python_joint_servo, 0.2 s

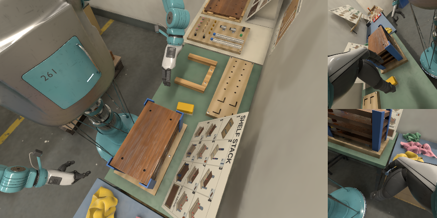R joints -37 48 -8 116 55 -31 15, 217 -251 54, -20 46 -87, 98 13 -15, 49, tips 15 4 124, 15 92 126, 6 43 72. L joints 47 84 -69 122 98 -41 -42, 327 288 218, 1 0 -100, -38 93 0, 79, tips 16 0 125, 21 -94 126, 4 -94 125. Torso joints 441. Base. Camera 615 -79 808, -31 33 -89, 80 59 -6
right.servo_j([-0.647, 0.846, -0.132, 2.032, 0.966, -0.547, 0.259])
right.gripper.move(0.049)
right.move_thumb(0.015, 0.004, 0.124)
right.move_index(0.015, 0.092, 0.126)
right.move_middle(0.006, 0.043, 0.072)
left.servo_j([0.814, 1.472, -1.204, 2.138, 1.704, -0.707, -0.739])
left.gripper.move(0.079)
left.move_thumb(0.016, 0.000, 0.125)
left.move_index(0.021, -0.094, 0.126)
left.move_middle(0.004, -0.094, 0.125)
torso.move(0.441)
base.move(0.000, 0.000, 0.000)

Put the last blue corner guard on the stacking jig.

right.gripper.move(0.048)
right.move_thumb(0.015, 0.003, 0.124)
left.servo_j([0.778, 1.529, -1.225, 2.180, 1.574, -0.593, -0.527])
